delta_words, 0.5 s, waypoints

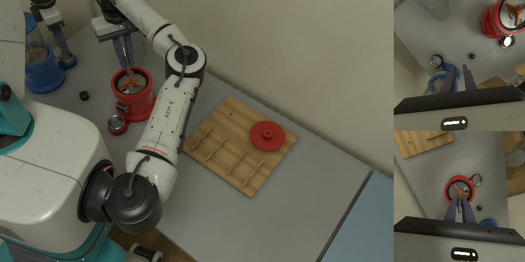R -213 780 777, 0 100 0, -90 0 -44, 15. L -435 809 876, 0 100 0, 50 0 -87, 22. Base. Camera 996, 0 83 56, 100 0 0

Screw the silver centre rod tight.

R right 0 cw 17 close 6 B500500500
